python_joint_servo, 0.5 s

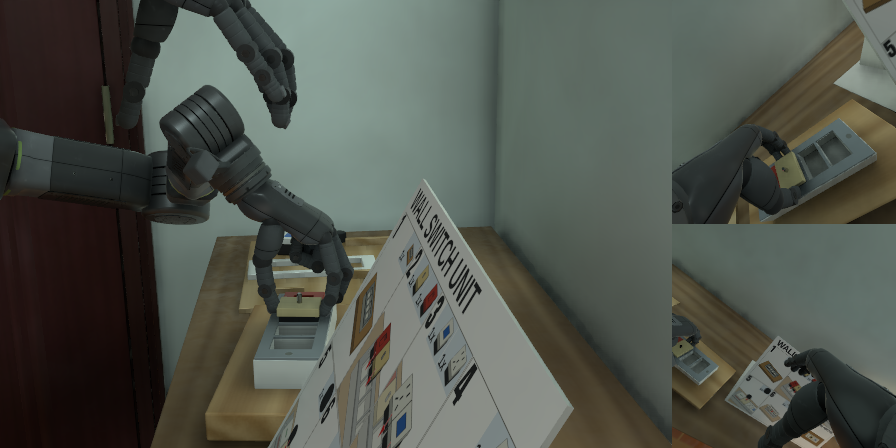R joints 134 45 -76 111 -87 102 -114, 435 -164 333, 0 0 -100, 100 0 0, 96, tips 15 -12 123, 21 106 124, 4 106 125, -13 107 122, -28 104 102. L joints 78 31 -59 117 47 -100 62, 502 82 85, -1 -1 -100, -99 11 1, 42, tips 15 -17 124, 24 -74 126, 6 -74 125, -10 -42 56, -22 -42 51. Torso joints 180. Base. Camera 508 -849 422, 4 97 -26, 100 -5 -3
right.servo_j([2.340, 0.782, -1.322, 1.935, -1.521, 1.787, -1.988])
right.gripper.move(0.096)
right.move_thumb(0.015, -0.012, 0.123)
right.move_index(0.021, 0.106, 0.124)
right.move_middle(0.004, 0.106, 0.125)
right.move_ring(-0.013, 0.107, 0.122)
right.move_little(-0.028, 0.104, 0.102)
left.servo_j([1.366, 0.545, -1.031, 2.050, 0.816, -1.746, 1.085])
left.gripper.move(0.042)
left.move_thumb(0.015, -0.017, 0.124)
left.move_index(0.024, -0.074, 0.126)
left.move_middle(0.006, -0.074, 0.125)
left.move_ring(-0.010, -0.042, 0.056)
left.move_little(-0.022, -0.042, 0.051)
torso.move(0.180)
base.move(0.000, 0.000, 0.000)

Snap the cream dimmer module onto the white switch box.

left.servo_j([1.364, 0.546, -1.031, 2.054, 0.814, -1.747, 1.088])
left.gripper.move(0.041)
left.move_thumb(0.015, -0.016, 0.124)
left.move_ring(-0.010, -0.042, 0.057)
left.move_little(-0.021, -0.042, 0.051)
